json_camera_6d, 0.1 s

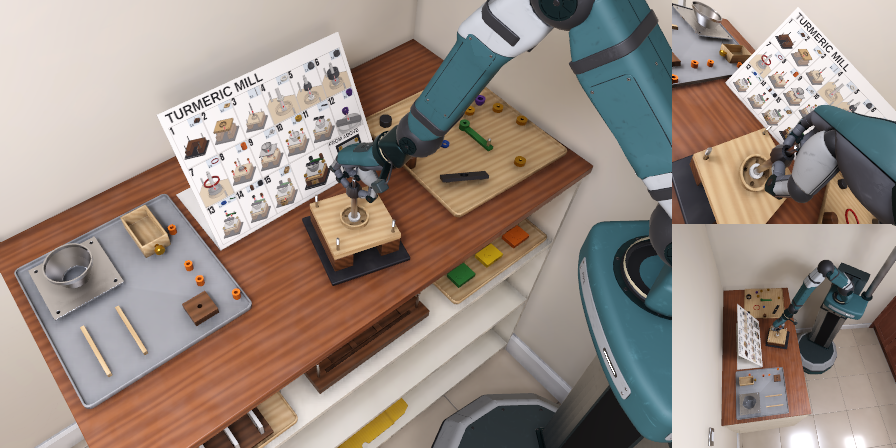R 34 -61 1175, -2 64 76, -75 -52 42, 14, tips 17 26 107, 17 65 108, 6 45 63. Base. Camera 1029, -1 -62 -78
{"arm": {"position": [0.034, -0.061, 1.175], "rotation": [-0.666, 0.561, -0.491, -0.746, -0.520, 0.417], "gripper": 0.014, "thumb": [0.017, 0.026, 0.107], "index": [0.017, 0.065, 0.108], "middle": [0.006, 0.045, 0.063]}, "base": [0.000, 0.000, 0.000]}

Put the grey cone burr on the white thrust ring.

{"arm": {"position": [0.034, -0.059, 1.177], "rotation": [-0.667, 0.562, -0.489, -0.745, -0.521, 0.417], "gripper": 0.000, "thumb": [0.017, 0.031, 0.104], "index": [0.018, 0.058, 0.105], "middle": [0.006, 0.045, 0.063]}, "base": [0.000, 0.000, 0.000]}
